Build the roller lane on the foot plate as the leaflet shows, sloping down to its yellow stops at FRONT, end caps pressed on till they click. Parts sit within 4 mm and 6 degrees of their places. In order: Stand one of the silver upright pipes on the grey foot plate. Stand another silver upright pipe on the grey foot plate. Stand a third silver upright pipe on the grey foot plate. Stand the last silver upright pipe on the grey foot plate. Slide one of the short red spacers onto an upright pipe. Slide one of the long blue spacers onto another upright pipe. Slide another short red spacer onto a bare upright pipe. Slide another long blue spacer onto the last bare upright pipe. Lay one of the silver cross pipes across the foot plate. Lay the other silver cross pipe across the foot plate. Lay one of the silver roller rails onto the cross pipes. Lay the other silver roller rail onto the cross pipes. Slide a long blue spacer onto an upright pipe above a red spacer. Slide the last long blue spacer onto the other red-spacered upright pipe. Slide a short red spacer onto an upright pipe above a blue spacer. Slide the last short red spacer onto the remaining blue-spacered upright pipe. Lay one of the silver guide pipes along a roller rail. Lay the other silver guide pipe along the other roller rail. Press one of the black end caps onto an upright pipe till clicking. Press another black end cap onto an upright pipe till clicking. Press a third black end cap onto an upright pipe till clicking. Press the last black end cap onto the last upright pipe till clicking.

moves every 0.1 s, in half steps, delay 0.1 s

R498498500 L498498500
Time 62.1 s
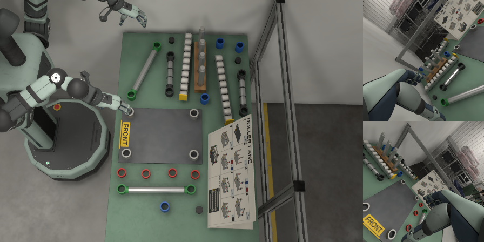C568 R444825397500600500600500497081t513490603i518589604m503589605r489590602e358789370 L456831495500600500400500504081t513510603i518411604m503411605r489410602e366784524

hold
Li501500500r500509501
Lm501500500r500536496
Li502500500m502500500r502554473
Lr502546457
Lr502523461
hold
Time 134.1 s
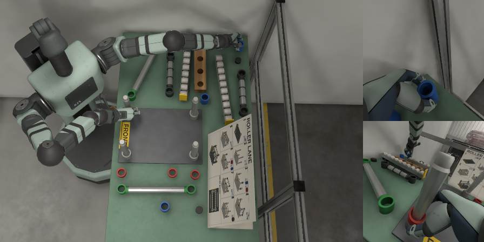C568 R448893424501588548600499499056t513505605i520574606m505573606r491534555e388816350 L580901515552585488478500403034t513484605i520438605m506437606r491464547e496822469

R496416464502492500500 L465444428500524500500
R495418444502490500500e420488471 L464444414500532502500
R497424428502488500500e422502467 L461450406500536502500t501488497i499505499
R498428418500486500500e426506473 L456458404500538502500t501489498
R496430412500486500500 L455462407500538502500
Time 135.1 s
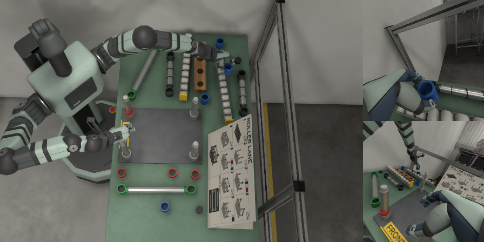C568 R447855383490586549598499521056t513505605i520574606m505574606r491534555e356813341 L559878465533586461423501436034t513484604i520438605m506437606r491464547e469795454

R494468402502486502500 L458464400500538500500
R492486398500486500500 L458464400500538500500
R493518404500486500500 L458464402500538502500
R494552416500486502500 L458466404500538502500
R497582438500486502500 L461466406500538500500
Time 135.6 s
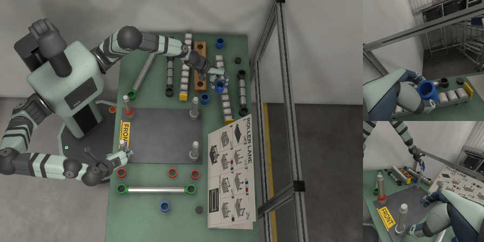C568 R445856357483586549594500534056t513505605i520574606m505574606r491534555e360814341 L547869438517587453406500467034t513484604i520438605m506437606r491464547e456790450

R499598458500486500500 L461464406500538500500
R499606476500486500500 L459460406500538500500
R498608486500486500500 L458460404500538500500
R497604494502488500500 L460462402500538500500
R498596498502490502500 L462466400502538500500t500488498e496506482
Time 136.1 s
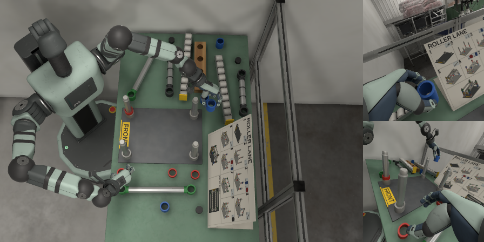C568 R445884349476585547589499546056t513505605i520574606m505574606r491534555e369825337 L536859411499587451400501502034t513484604i520438605m506438606r491464547e449788449

R500574502 L462468400502538500500t500486497i499506499m499507498e502508480
R500546504498498500500 L460472402500538500500t501485497e508510483
R498522504 L459476408500532500500
L460480416500526500500i499507499
L468492437498516500500t501490498i500505499m500506498e509508489
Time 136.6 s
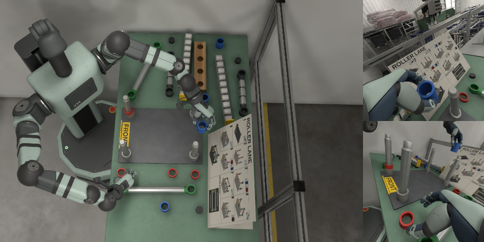C568 R445896349474585546587500549056t513505605i520574606m505574606r491534555e372830335 L525853385484588455406500533034t513484604i520438605m505438605r491464547e449790444

L479504460
R500498502 L492504483500502500500m500505499
hold
hold
hold
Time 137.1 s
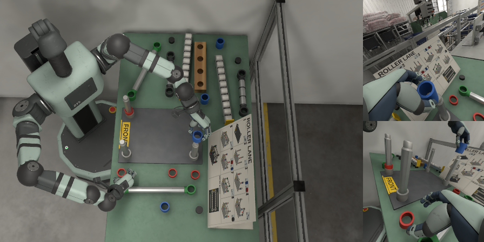C568 R445896349474585546587500548056t513505605i520574606m505574606r491534555e372830335 L523853379483588455407500536034t513484604i520438605m505437606r491464547e449791443

hold
hold
R500498502 L500500504
hold
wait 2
L497500494
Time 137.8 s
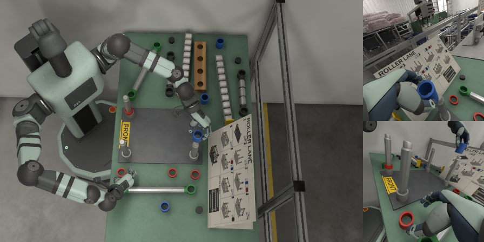C568 R445896349474585546587500548056t513505605i520574606m505574606r491534555e372830335 L523854379483588455407500536034t513484604i520438605m505437606r491464547e449791443

L494504487498500500500
L494506483
L494506485
L495506489
L497508494
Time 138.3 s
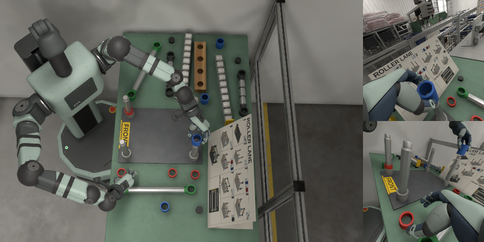C568 R445896349474585546588500548056t513505605i520574606m505574606r491534555e372830335 L522855375482587454407500536034t513484604i520438605m505437606r491464547e450792441

L498510498498500498500
L498512502
L498516502
L500518502
L498522502
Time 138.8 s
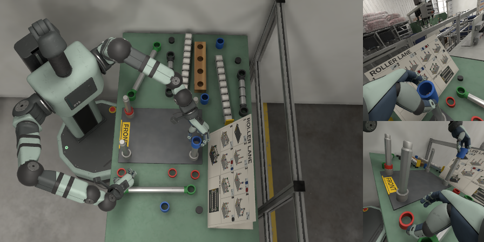C568 R445896349474585546588500548056t513505605i520574606m505574606r491534555e372830335 L522859374483587454407501536034t513484604i520438605m505437606r491464547e450793439

L498524502
L498530502
L498538502
L500548502
L500554502
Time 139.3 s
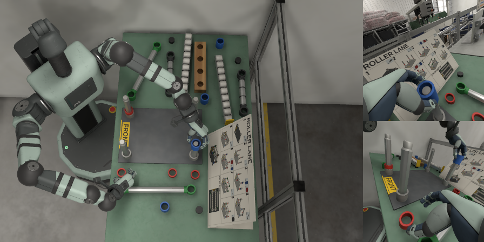C568 R445896349474585546588500548056t513505605i520574606m505574606r491534555e372830335 L522869374483587454407501536034t513484604i520438605m505437606r491464547e453796437

L498560502
L498562502
L498560504
L496556504
L498550504
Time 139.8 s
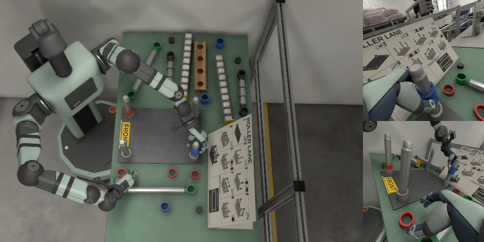C568 R445896349474585546588500548056t513505605i520574606m505574606r491534555e372830335 L522886374483587454407501536034t513484604i520438605m505437606r491464547e458802432

L498544504t500490498i499505499m501506498
L498536502e510524481
L500526502
L500516502
L498508502
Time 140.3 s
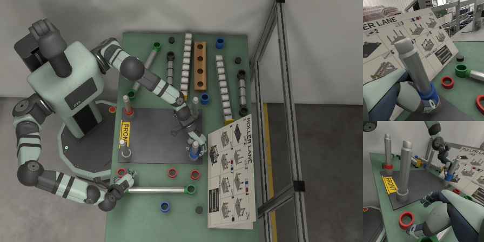C568 R445896349474585546588500548056t513505605i520574606m505574606r491534555e372830335 L522895375483587454407501536034t513485604i520439605m506438605r491464547e461807429

hold
hold
R499502506
R497508508
R495516513
R492524517
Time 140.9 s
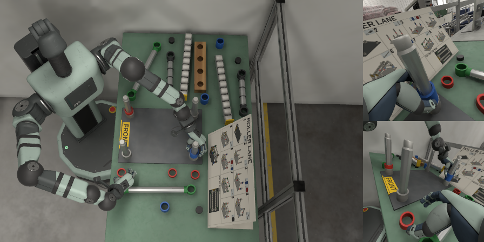C568 R445897350474585546588500548056t513505605i520574606m505574606r491534555e372831335 L522895375483587454407501536034t513485604i520439605m506438605r491464547e461807428

R490534519
R488540522
R490538517500500498500
R492532515e497524492
R495522511
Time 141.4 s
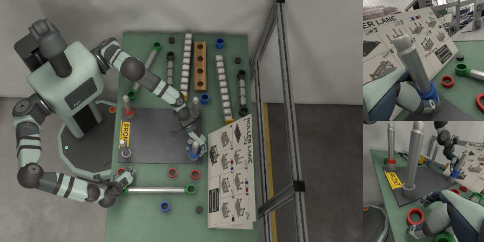C568 R443907355475585546587499549056t513505605i520574606m505574606r491534555e371835333 L522895375483587454407501536034t513485604i520438605m506438605r491464547e461807428

R497514508
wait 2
Rm500501500
hold
Rm500498500 Lt501492499i499503500m500504499
Rt500504500i500497500m500494500 Lt500497500i500501500m500501500
Rt500507500i500493500m500491500 Lt500501500i500499500m500499500
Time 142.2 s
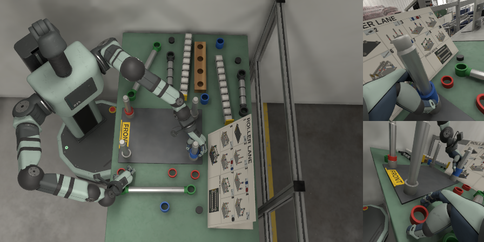C568 R442909356475585546587499548056t513505605i520574606m505573605r491534555e371836333 L522895375483587454407501536034t513485604i520438605m506437605r491464547e461807428

Rt500510500i500490500m500489500
Rt500510500i500490500m500488500 Lt500501500i500499500m500499500
Rt500510500i500490500m500488500 Lt500501500i500499500m500499500
Rt500503500i500489500m500493500 Lt500503500i500497500m500497500
Rt500498499i500489499m500500499 Lt500507500i500493500m500493500r500501502
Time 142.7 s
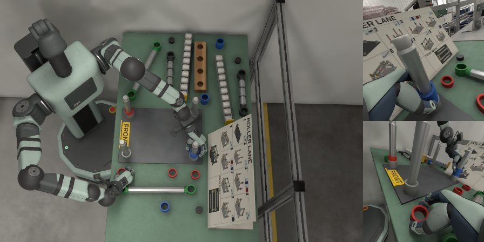C568 R442909356475585546587499548035t513514605i520562606m506562606r491534555e371836333 L522895375483587454407501536038t513486604i520437605m506436605r491464547e461807428

Rt500505499i500498499m499496498 Lt500509500i500491500m500491500r500501504
Rt501513498i499499499m499495498r500500498 Lt500506500m499493500r500501504
Rt501520497i499498499m499492498 Li500496500r500501505
Ri499495499r500500497 Li500498500r500501504
Ri499493498m500491497 Lr500501504
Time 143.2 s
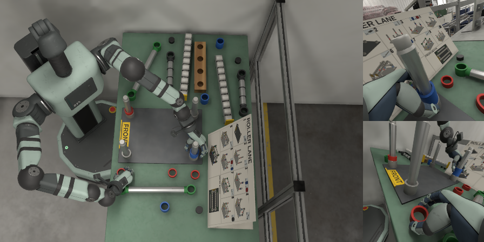C568 R442909356475585546587499548033t513514605i520559606m505560605r491534554e371836333 L522895375483587454407501536055t513494604i520427605m505427605r491465552e461807428

Rr500500498
R498498502r500500498 L500498502
R498488502r500500498 L501488508
R498472502500502500500 L504472514500498500500
R496448504500510500500r500500498 L502446520500496500500
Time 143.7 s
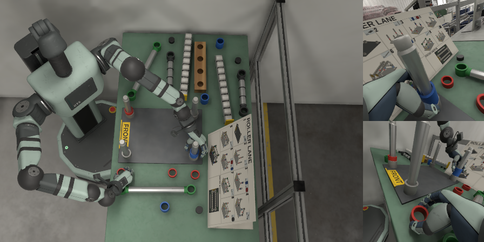C568 R442908356475585546588499548033t513514605i520558605m505560605r491534551e370835333 L522894375483587454407501536056t513495604i520426605m505426605r491466555e460805430

R495430505498520500500 L502422520500494500500
R493418505498528498500 L497404512500488500500
R494414503498534498500r500501498 L497396506500480500500e451458526
R494414501498536500500 L497396512500474500500e452458534
R498416500498536500500 L503400528500472500500
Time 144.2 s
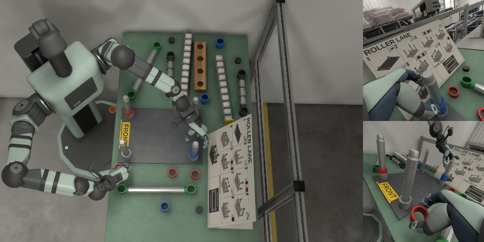C568 R442888356487586550596499526033t513514605i520558605m505560605r491535548e355826334 L523871378489587452403501524056t513495604i520426605m505426605r491466555e448793438

R498416502498536500500 L509418555498470500500
R496416502498534500500t500516497r500501499 L514440583498470500500
R499414506498534500500 L516462599500470500500
R502416514498536500500e472476517 L518478605500470500500
R505428528498534500500 L521488608500470502500
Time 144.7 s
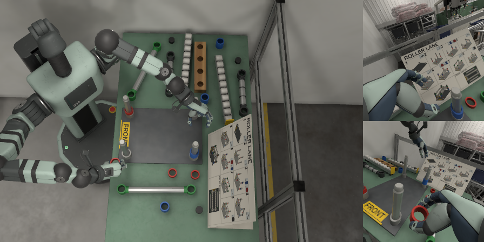C568 R442865357504587550600500493032t513514605i520558605m505560605r491536547e343818339 L526854397503587450400501496056t513495604i520426605m505426605r491466555e438786448

R509444543498532500500 L523494610500470500500
R511464559498530500500 L523500610498470500500e494492517
R510486565498526500500 L521506610498470500500e497496506
R508504551498516500500 L519508609500470500500
R506512532500508500500 L519510607500470500500
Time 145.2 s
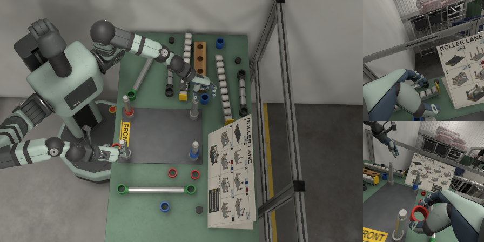C568 R444855370517588545594499466032t513514605i520558605m505560605r491536547e344811343 L532853427516586452405500468056t513495604i520426605m505426605r491466555e436784453

R502508514 L520510604500470500500
R498502504 L520508604500470500500
L518506605500470500500e518502502
L517506609500470500500e524508483
L519508609500470500500e531512476
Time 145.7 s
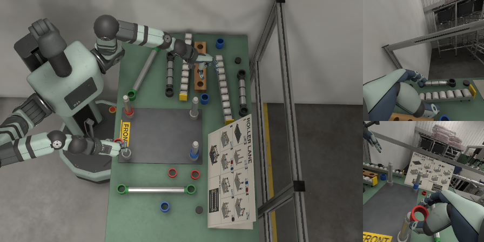C568 R445857372518587545593499464032t513514605i520558605m505560605r491536547e344810344 L538856456529586458418500443056t513495604i520426605m505426605r491466555e440784455

L518510605500470500500e540512483
L518510603500470498500e546516484
L518510603500470498500e548514496
L518516605500470500500e552512516
L520524602500470500500
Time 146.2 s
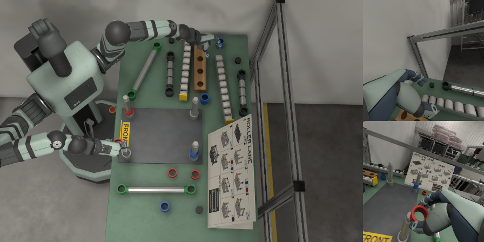C568 R445857372518587545593500464032t513514605i520558605m505560605r491536547e344810344 L544859484540585467437500422056t513495604i520426605m505426605r491466555e452787455

L520532602500470498500
L518538599500470498500
L515546593500470500500
L514556585500470500500
L511572573500470498500
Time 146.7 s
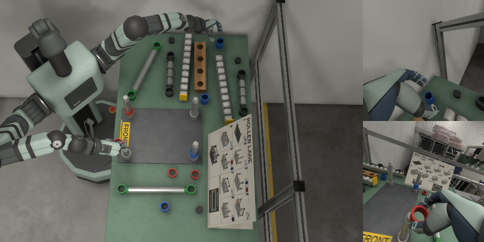C568 R445857372518587545593499464032t513514605i520558605m505560605r491536547e344810344 L549870511548585479461499408056t513495604i520426605m505426605r491466555e469793464

L509584559500472498500
L507586541502478498500
L503582524502484500500
L499560512500492500500
L497536506500496500500
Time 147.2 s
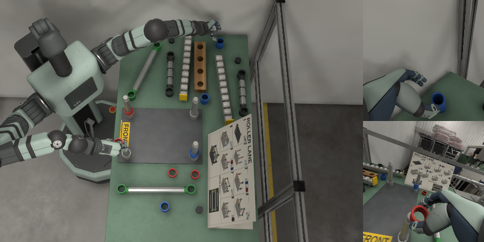C568 R445857372518588545593500464032t513514605i520558605m505560605r491536547e344810344 L552892524551585490480500402056t513495604i520426605m505426605r491466555e484805468

L496514502
hold
hold
hold
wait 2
L496498498
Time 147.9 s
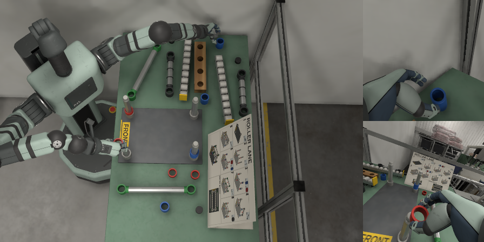C568 R445857372518587545593500464032t513514605i520558605m505560605r491536547e344810344 L552895524552585490481500402056t513495604i520426605m505426605r491466555e485806468

L496498496
hold
hold
hold
R500502504
R503504510
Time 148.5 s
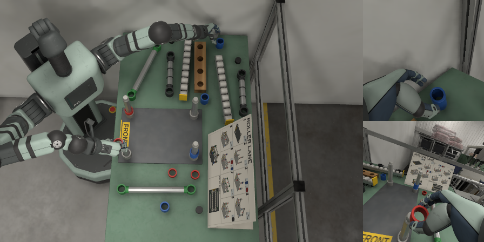C568 R445857372518588545593500464032t513514605i520558605m505560605r491536547e344810344 L552895524552585490481500402056t513495604i520426605m505426605r491466555e485806467

R506506515
R508506515
R505508511
R501508508
R498510504
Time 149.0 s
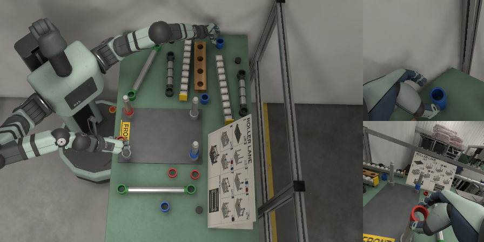C568 R447859376518588545593500464032t513514605i520558605m505560605r491536547e347810344 L552895524552585490481500402056t513495604i520426605m505426605r491466555e485806467

R498514502
R498516500
R496516498
R496520498
R496524500
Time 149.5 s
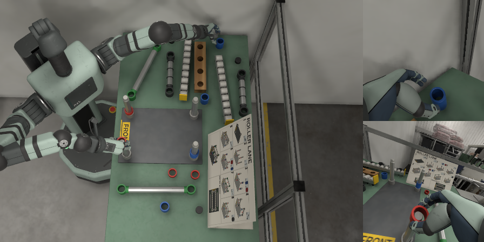C568 R447864376518588545593500464032t513514605i520558605m505560605r491536547e348811343 L552895524552585490481500402056t513495604i520426605m505426605r491466555e485806468

R498532500
R498538500
R498548500
R498554498
R498560498
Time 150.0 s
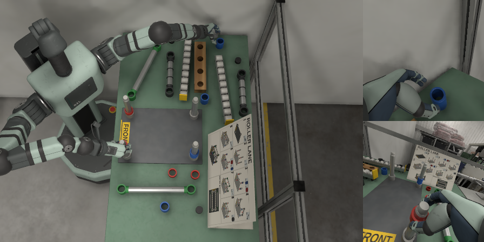C568 R448876376518588545593500464032t513514605i520558605m505560605r491536547e351815340 L552895524552585490481500402056t513495604i520426605m505426605r491466555e485806468

R498564500e518536478
R498562500
R498560500
R496552502i500495499m500490497
R496542502
